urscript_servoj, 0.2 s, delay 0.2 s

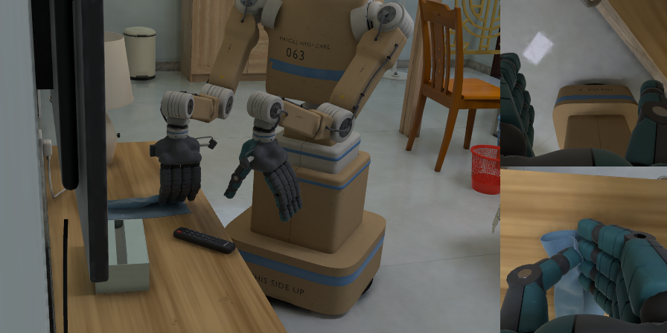R joints 44 6 76 7 -108 -36, 613 -181 500, -1 0 -100, 67 74 -1, 0, tips 0 -18 179, 43 3 183, 14 3 183, -14 3 183, -43 3 183. L joints 45 -8 81 -4 -116 106, 576 69 535, -5 0 -100, 0 -100 0, 156, tips 0 97 180, 43 -93 183, 14 -93 183, -14 -93 183, -43 -93 183. Torso joints 239. Camera 2082 772 1268, -84 -41 -36, -46 89 6
servoj([0.7624, 0.0989, 1.3345, 0.1281, -1.8910, -0.6254]) # right
rq_move(255) # right
set_thumb([0.000, -0.018, 0.179]) # right
set_index([0.043, 0.003, 0.183]) # right
set_middle([0.014, 0.003, 0.183]) # right
set_ring([-0.014, 0.003, 0.183]) # right
set_little([-0.043, 0.003, 0.183]) # right
servoj([0.7876, -0.1451, 1.4107, -0.0686, -2.0245, 1.8462]) # left
rq_move(0) # left
set_thumb([0.000, 0.097, 0.180]) # left
set_index([0.043, -0.093, 0.183]) # left
set_middle([0.014, -0.093, 0.183]) # left
set_ring([-0.014, -0.093, 0.183]) # left
set_little([-0.043, -0.093, 0.183]) # left
set_torso([0.239])

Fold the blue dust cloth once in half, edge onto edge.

servoj([0.7603, 0.0989, 1.3376, 0.1288, -1.8902, -0.6260]) # right
rq_move(240) # right
set_thumb([0.000, -0.023, 0.180]) # right
set_index([0.043, 0.016, 0.183]) # right
set_middle([0.014, 0.016, 0.183]) # right
set_ring([-0.014, 0.016, 0.183]) # right
set_little([-0.043, 0.016, 0.183]) # right
